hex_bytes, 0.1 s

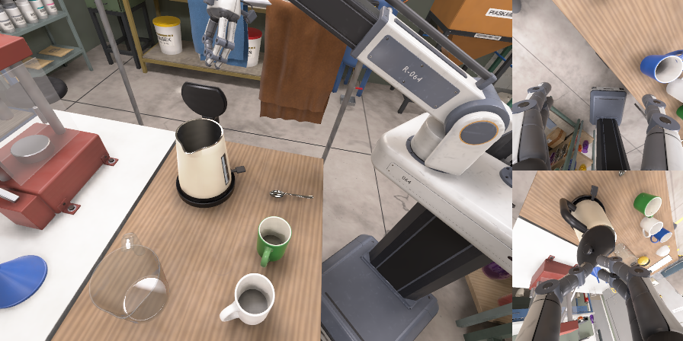R -84 259 575, -22 86 -45, 58 -26 -77, 6, tips 0 -16 146, 12 7 147, -12 7 147. L 167 388 -162, 0 100 0, -56 0 83, 126, tips 0 75 145, 12 -74 147, -12 -74 147. Camera 621, 5 74 67, 100 -7 0

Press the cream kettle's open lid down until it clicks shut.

8707458437DA7C680BFFF800817800800800800800800800800800800800800800000800800800800800800800800800
